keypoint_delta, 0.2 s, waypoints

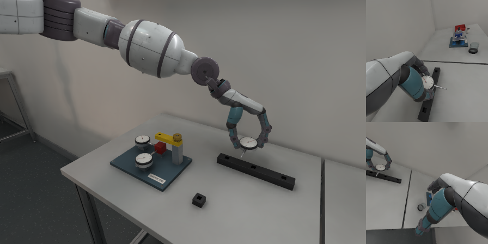R 248 141 155, 0 100 0, 81 0 59, 119, tips 21 -13 152, 30 130 154, 6 130 155. L 200 324 509, 9 95 -29, -100 8 -4, 47, tips 22 -24 153, 31 -91 154, 6 -92 154. Camera 439, 0 45 89, 100 0 0

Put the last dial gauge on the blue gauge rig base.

R499500500501500500501500500i500500500m500500500 L460479491534508531503502528t503469492i499521495m501512497
